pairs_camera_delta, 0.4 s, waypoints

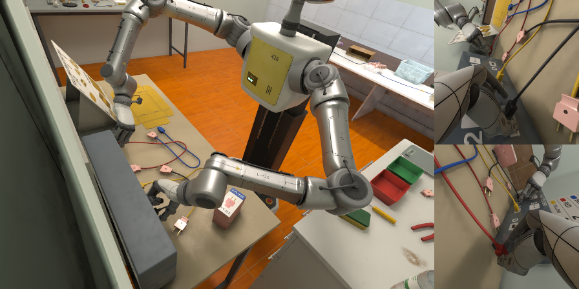R -380 -4 849, -49 84 22, 63 52 -57, 6, tips 16 35 134, 17 66 135, 7 48 68, -11 46 60. L -188 199 669, -58 76 29, 55 63 -54, 32, tips 13 -18 134, 16 -84 135, 7 -47 80, -11 -43 71. Base. Camera 686, 14 -73 -67

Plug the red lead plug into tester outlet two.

R: position x=+0 y=+0 z=+0 rotation rx=+0.2 ry=-0.3 rz=+0.2 grip=-6 thumb thumb_x=+3 thumb_y=+39 thumb_z=-19 index index_x=+9 index_y=-43 index_z=-25 middle middle_x=+0 middle_y=+0 middle_z=+0 ring ring_x=+0 ring_y=+0 ring_z=+0 | L: position x=+4 y=-42 z=+2 rotation rx=+0.0 ry=+0.0 rz=+0.0 grip=-1 thumb thumb_x=+0 thumb_y=+0 thumb_z=+0 index index_x=+0 index_y=+0 index_z=+0 middle middle_x=+0 middle_y=+0 middle_z=-1 ring ring_x=+0 ring_y=+0 ring_z=+0 | base forward=+0 left=+0 turn_left=+0.0
